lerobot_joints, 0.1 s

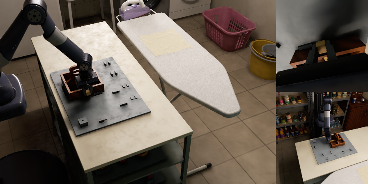R joints 14 50 93 15 40 65, 487 -66 52, 0 17 -99, -100 1 0, 23. Torso joints 570. Base. Camera 175 -1435 1198, 31 70 -64, 91 -42 -2
{"j1.pos": 13.7, "j2.pos": 50.3, "j3.pos": 93.0, "j4.pos": 14.8, "j5.pos": 39.6, "j6.pos": 65.1, "grip.pos": 21, "t1.pos": 569.7, "forward.pos": 0.0, "left.pos": 0.0, "turn_left.pos": 0.0}

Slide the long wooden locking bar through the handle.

{"j1.pos": 13.6, "j2.pos": 50.3, "j3.pos": 93.0, "j4.pos": 14.7, "j5.pos": 39.7, "j6.pos": 65.3, "grip.pos": 34, "t1.pos": 569.7, "forward.pos": 0.1, "left.pos": 0.2, "turn_left.pos": 0.0}
